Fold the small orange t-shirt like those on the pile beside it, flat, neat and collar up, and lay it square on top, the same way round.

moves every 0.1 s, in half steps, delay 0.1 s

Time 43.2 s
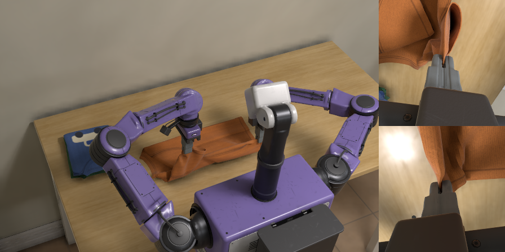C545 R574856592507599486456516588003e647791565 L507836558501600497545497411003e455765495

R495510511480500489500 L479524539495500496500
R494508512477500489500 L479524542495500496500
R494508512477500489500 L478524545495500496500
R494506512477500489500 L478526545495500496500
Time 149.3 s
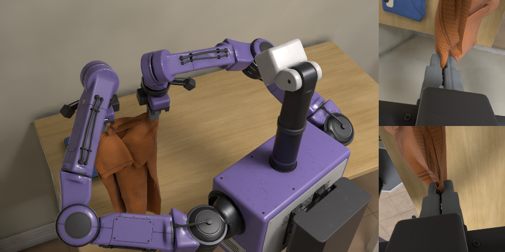C545 R482758519491597524464474590007e554730550 L448758506490597524536526410007e446752423

hold
hold
hold
hold
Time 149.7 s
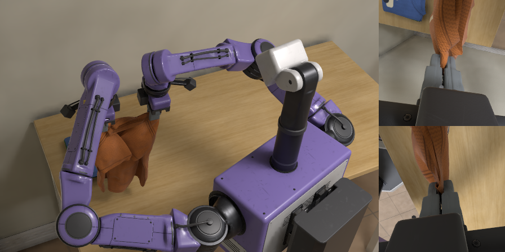C545 R482758519490597524464474590007e554730550 L448758505490597524536526410007e446751423

hold
hold
hold
R520500503499498498500 L520500501499498498500
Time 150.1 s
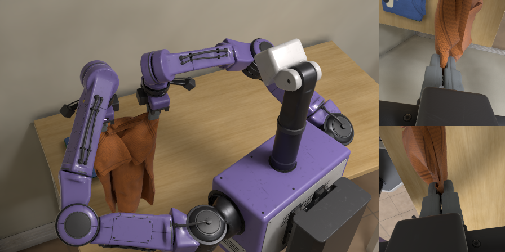C545 R482758519490597524464474590007e554730550 L448758505490597524536526410007e446752423

R536500506497496500500 L537500501496496498500
R554500511496494498500 L556500502496494498500
R565500512493492497500 L567498504494492499500
R572498515495492496500e546500551 L577498504493490497500
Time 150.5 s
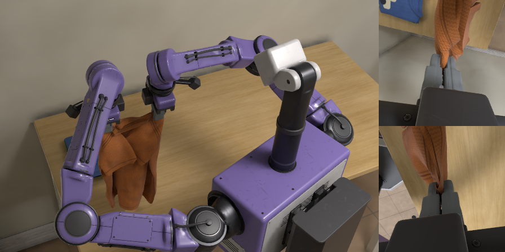C545 R486758520490597523462475589007e558729554 L453758505491597523538524411007e446750423

R575500513494492495500 L580500502493490497500
R578500513494490495500 L583502503492490496500
R582500515492490496500 L587502502492490496500e510466527
R586500517492490496500 L593500503492490496500e512464534
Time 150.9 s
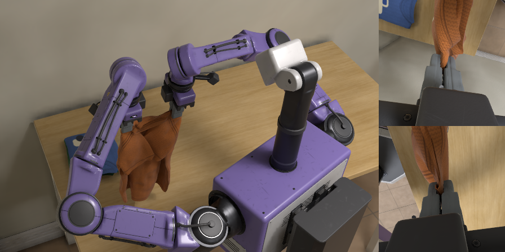C545 R499758522491598518457479588007e566729563 L466758506491598518543521412007e447744426

R590500520493490493500 L597500505492488496500e514462537
R590502520493488493500 L598500507492488496500e516460540
R589500518493488493500 L597500505492488496500
R587502519493488493500 L595502506492490496500
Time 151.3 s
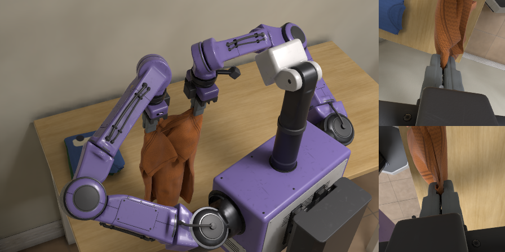C545 R514758525492599513451484586007e578730571 L482758507492599513549516414007e450738432

R586502520493490493500e570514533 L593502507494490495500
R583502520494490495500e571516531 L592502508494488495500
R581502521494490495500e569518527 L589502508494488495500
R578502520495490493500e569516522 L586502507494490495500
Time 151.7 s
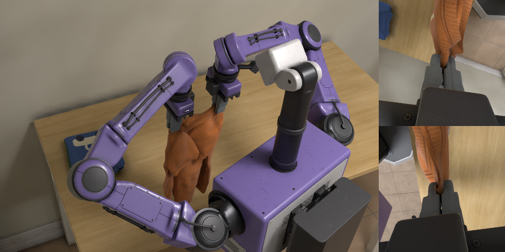C545 R529759528493599508445489583007e590733577 L498759508494599509555511417007e454731440

R576504520495490493500e569516517 L583504507494490495500
R569506517495490493500 L579506508494490495500
R566506517495490493500 L575506508495490496500
R562506518495492493500 L569506510495492496500e528480544
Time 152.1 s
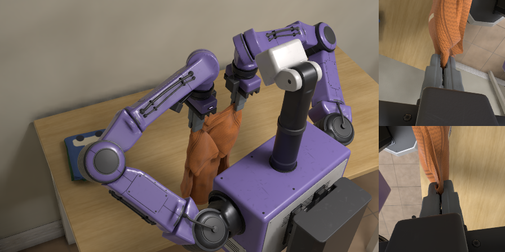C545 R542759532495600505440493580007e602736581 L513759510496600505561506421007e459725448

R559506517497492495500 L565506508497492495500e527484542
R552506515497494495500 L559506507497494495500e525488536
R546506514498494497500 L553508506498494497500e525488531
R541504513498494497500 L546506506498494497500
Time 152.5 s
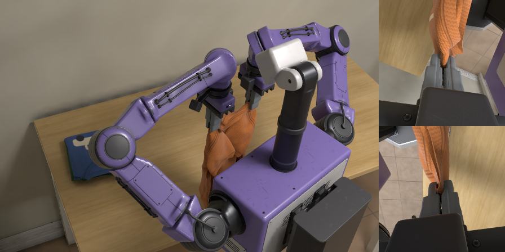C545 R552761535498600502436497577007e613739582 L524760511498600502564503424007e464721455

R538504512498494497500 L542506507498494497500
R533504511498496497500 L536506506
R527506510498496497500 L531506505499496498500
R517504507 L520504503
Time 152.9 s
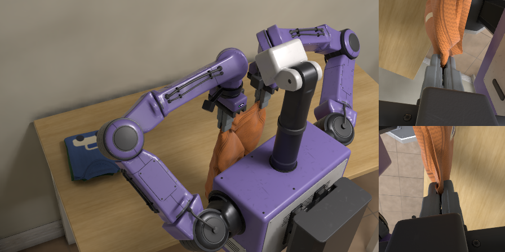C545 R559761537499600501433499574007e621741582 L532761512499600501567501426007e468719459

hold
hold
hold
R498506501 L497506502
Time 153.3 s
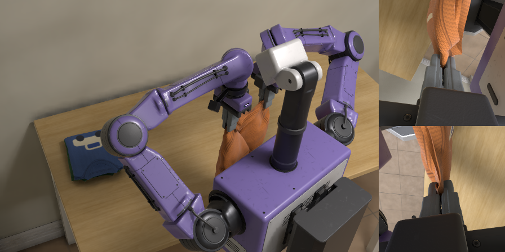C545 R561762538500600500432500574007e624742582 L535762513500600501568501426007e470719460

R496514505 L495512503
R493520507 L493520507
R491522511 L491524509
R489524513e494522509 L488526511
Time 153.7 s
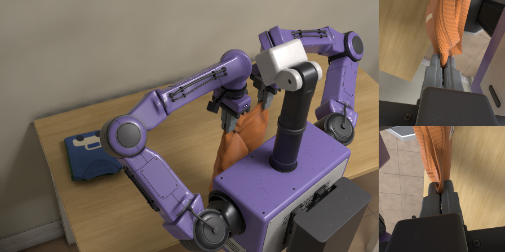C545 R561764538500600500432500574007e623743582 L534764514500600501568501426007e469720461

R488526514 L486526512
R484528516 L483526517e488524514
R481528521 L481528521
R477530526 L476530525
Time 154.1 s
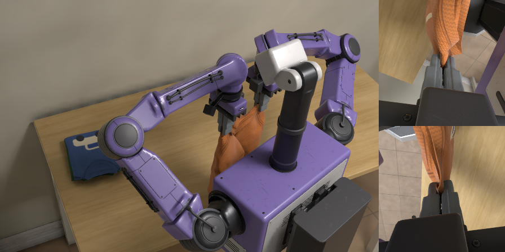C545 R559768541500600500432500574007e622747584 L532768516500600501568500426007e468723462

R473532531 L472532530
R468534535 L467532533
R465534537 L465534537
R462534539e481534511 L462536539e486534518
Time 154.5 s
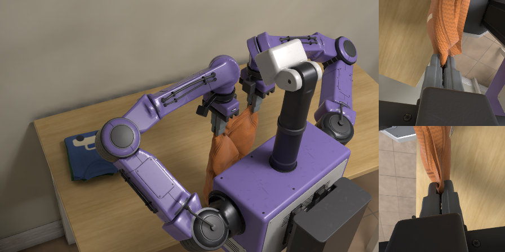C545 R554774546500600500432500574007e621751585 L527774521500600500568500426007e465727465

R463536541e480536509 L460536541e486536518
R460538543 L460538543e488536518
R459540546 L460538543e490534517
R458540547e485524506 L458540545e490536517
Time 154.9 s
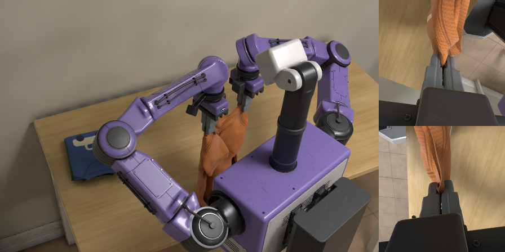C545 R548780553500600499432501574007e617757587 L521780528500600500568500426007e463733467

R458540547 L456540546e490538517
R456542548 L453544548e493538517
R454544550 L452546549e494540519
R453548551 L452548549e494542519
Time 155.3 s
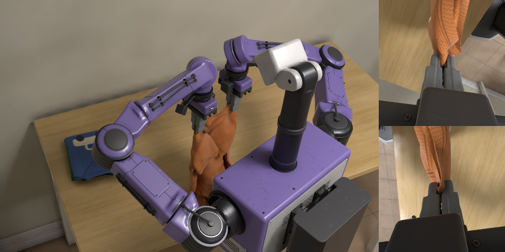C545 R540787561501600499432501574007e614762588 L513787536500600500568500426007e461739471

R453550551 L453550551e497542520
R453554551 L453554551e498546521
R452556554504500502500 L453556551501500502500
R452560554505500504500 L451558552502500503500
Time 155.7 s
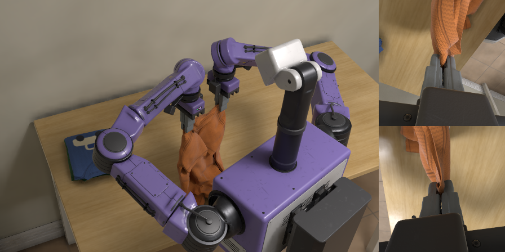C545 R532796569501600499432501574007e608769588 L505796545500600500568500426007e460747474

R452562554 L451562552505500504500
R452564554506500505500 L451564552506500505500e504546519
R451564552506500505500 L451564552506500505500e504550517
R453564551507500507500e476546490 L450564550506500505500e507550520
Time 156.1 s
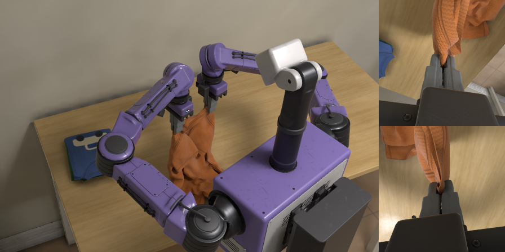C545 R524806578499600501432498573007e603777588 L497806554498600502568502426007e461754478

R453564551507500507500e477540489 L452564549506500505500e510548517
R455564551507500507500 L453566548507500507500e511544519
R454566550507500507500 L455566547507500507500e513544518
R456566548509500509500 L455566547509500509500e514540520
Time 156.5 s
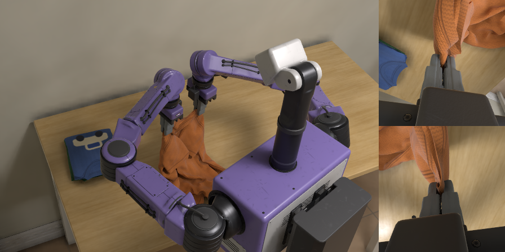C545 R515818587496600505432494573007e599785586 L489818562496600504568506427007e463763481

R458566547510500510500e484534487 L455564547511498509500e516540516
R459564546513500511500e486540483 L458564545513500511500e515538514
R461564545514500512500e486540480 L460564543513500511500e515538511
R463562541514500512500e486542480 L463562541514500512500e516536513
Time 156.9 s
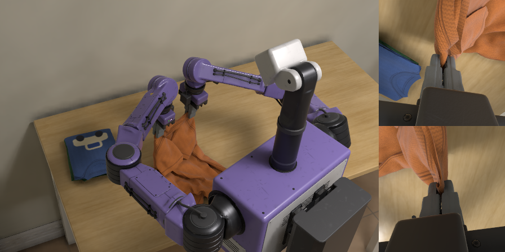C545 R508829595491599509433487573007e595792583 L481829571491599509567513427007e465770484

R465560540514500512500e488534484 L462560539514500512500
R465558537513500511500e490528485 L465556537514500512500
R468554535513500511500e492524486 L467554533513500511500
R472550532514500512500e494522487 L470552531513500511500
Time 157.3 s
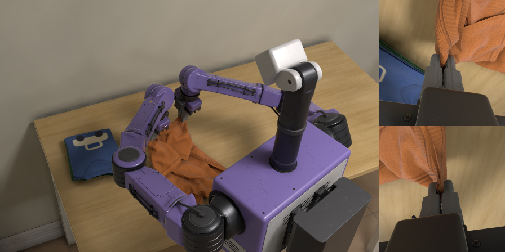C545 R502840602485598516434478572007e592798580 L475840577485597516566522428006e469776486

R475548530514500512500 L472550530514500512500
R475546527514500512500 L472546527514500512500
R477544526513500511500 L476544525514500512500
R479542525513500511500 L479540522513500511500
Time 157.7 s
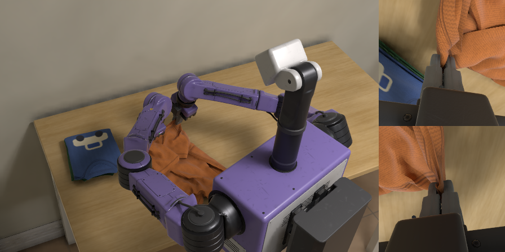C545 R497849607479595523436469570007e591801578 L470849583478595523564532430006e472780488

R482538523513500511500 L479538519511500509500
R484536519510500510500e499518488 L483534517509500509500
R486532515509500509500 L484532516509500509500
R488528514507500507500 L488528514507500507500
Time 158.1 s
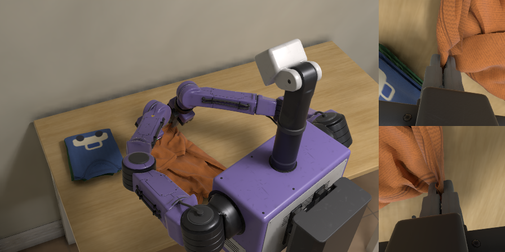C545 R494856611473592529437461567007e590804576 L467856586473592529562539432006e475784489

R489526513506500505500 L489526513506500505500
R493524510505500504500 L490522510506500505500
R494520509505500504500 L490520507
R496514505 L493514505
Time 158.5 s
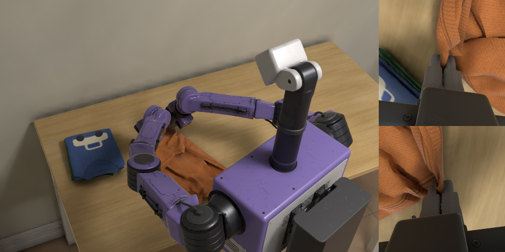C545 R492861613470590532439456566007e589805575 L465861588470590532561544434006e478786491

hold
hold
L500500500501500502500
hold
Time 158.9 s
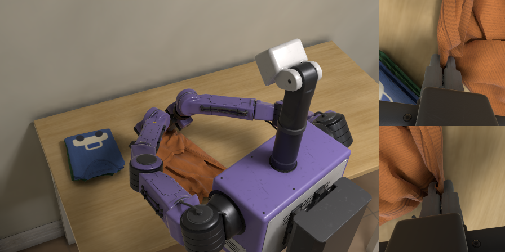C545 R491863614469589533439455565007e589806575 L464863589469589533560545434006e479787491

hold
L499498498
R501498502500500500506 L499498498500500500506
R500498503 L496498501
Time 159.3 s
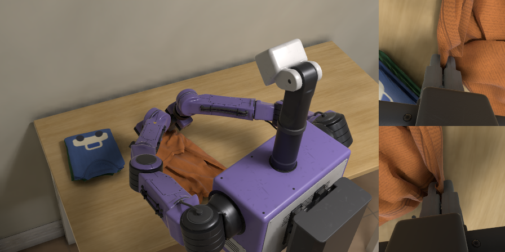C545 R491863614469589533439455565007e589806575 L464863589469589534560546434006e478787491

R496498505501500502506 L495498503500500500507
R493498505 L495498506501500502500
R492498506502500503507 L496498508502500503507
R492496506502500503500 L496498508504500502500
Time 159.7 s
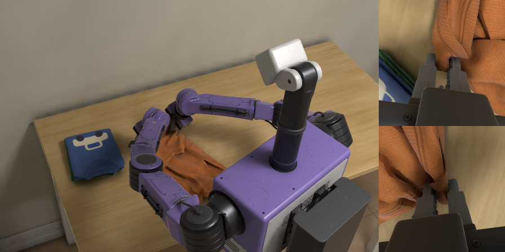C545 R491862614469589534439454565019e589806575 L464862589469589534560546435018e479787491

R493496507503500505505 L495496506504500502506
R493496507505500504500 L493496507505500504500
R493496507506500505500 L491496509506500505500
R490496510507500507500 L491498511507500507500e504508499
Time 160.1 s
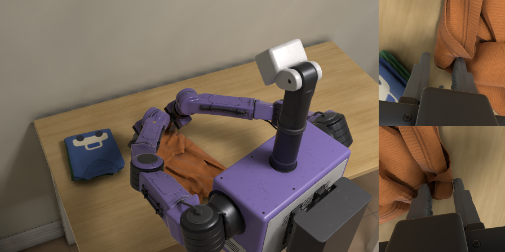C545 R489862616467588535440452564031e588805575 L463862591467588536559548436031e479787492

R489496513509500509500e501508494 L489498513509500509500
R486498518510500510500 L486500515510500510500
R482500520514500512500 L482498520514500512500
R479500522515502514500 L479500522515500514500
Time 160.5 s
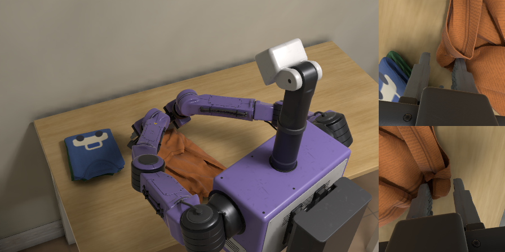C545 R487861618463584539443446562031e588806574 L461861593463584540557554438031e480788492

R477500523515500514500 L477498523515500514500
R476498525516500516500 L476498525515500514500
R475496527516500516500 L475496527518500514500
R479496522514500512500 L479496525514500512500
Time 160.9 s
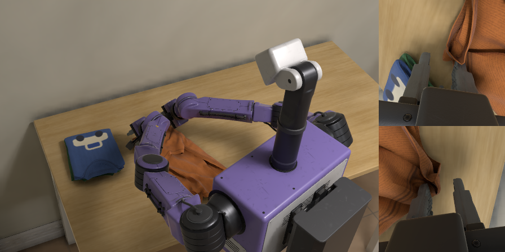C545 R484861622457577547448436557031e587806574 L457861597457577547552564443031e483789493

R484492516509500509504 L484492519511500509504
R491480509e500502500 L491480509
R497464502501500502508 L497464502501500502505
R502444496498500497500 L502444496495500496500
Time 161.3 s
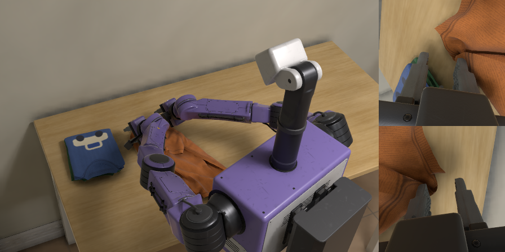C545 R481860625452571551452430553035e586806573 L454860600452571552548570448035e486789494

R507432493493500493504 L504432492493500493504
R515436494491500491500 L508436487491500491500e459464487
R522450497491500491505e512484514 L507450483491500491505
R528460498491500491500e517490510 L508460477490500490500
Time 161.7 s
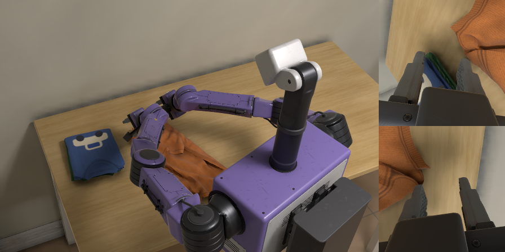C545 R482850624454574549450433555044e588803576 L454850599454574550550567446044e479783492

R534460496490500490507e518488512 L506460471489500491507
R541456495487500489500e523484515 L508456467487500489500
R547454494486500488506e524480517 L512454462486500488506
R553450495485500486500e528474519 L513452456485500486500
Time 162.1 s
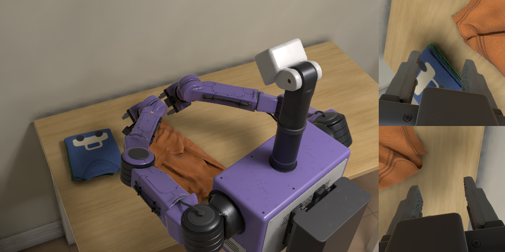C545 R487843624458579545446439558056e591801578 L456843595459579545554561442056e472778489

R557450491484500484507e535460524 L517450451485500486507
R563448489484500484500 L518448446482500486500
R570450487483500483506 L520448442481500484506
R574450487480500482500 L519448437480500482500
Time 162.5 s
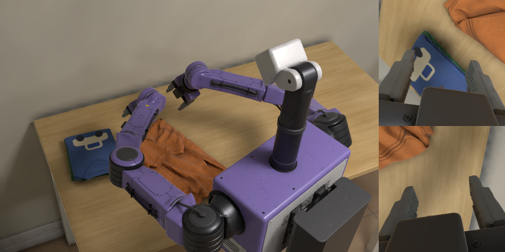C545 R497834622465586538442449563069e597796582 L458834587465586538558551437069e466773484

R578452486480500482505 L521450433480500482505e468472466
R583452485480500482500 L525454431480500482500
R584456484479500481504e541472510 L525456428480500482504
R588458482479500481500 L528458426479500481500
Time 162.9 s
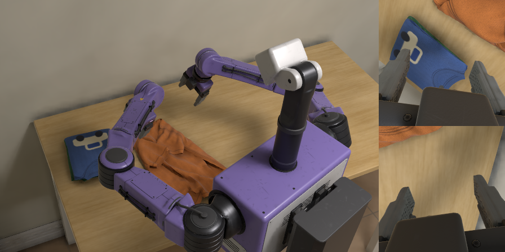C545 R510826620474592528437462568080e605789585 L462825576474592528562538432080e460767478

R589460481479500481504 L529460423479498481504
R591462480482500481500 L530464422479498481500
R591466480482500481500 L530466422480500482500e479476463
R588470479483500483500 L530470425481500484500e481482467
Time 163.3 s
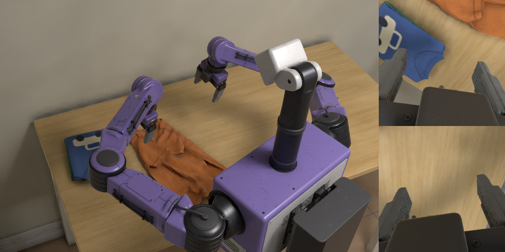C545 R525818617484597517434477571088e613784586 L467818563484597517566524429088e456762472

R587472480481500484504 L529472428481500484504
R579476480482500486500e545478495 L527476431482500486500
R575480481485502486500 L525480435485500486500
R566484482486502488500 L523484442486500488500
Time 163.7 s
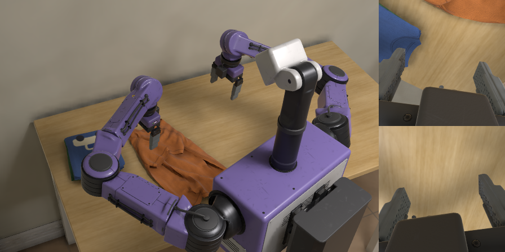C545 R540813613493599507432490573092e622779586 L472813550493599508567510427092e452758465

R558486485489500488500 L518486450487500489500
R537492491491500491500 L514492468
R519496496 L507496483
hold
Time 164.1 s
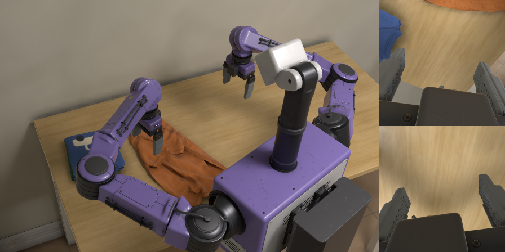C545 R550811611499600501432499573092e628776585 L475811541499600501568501426092e450756461

hold
hold
R500508483 L511508495
R500518468 L522518489
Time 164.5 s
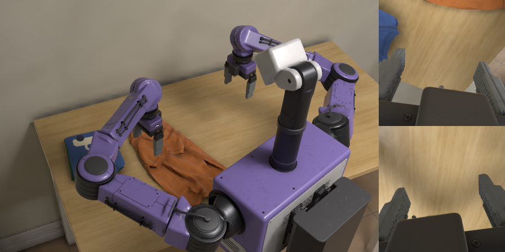C545 R551811611500600500432500573092e628775585 L476811541500600500568500426092e450755461

R500528451 L533528484e497516500
R498532442 L539532479
R500536434 L544536476
R499540427 L550540474
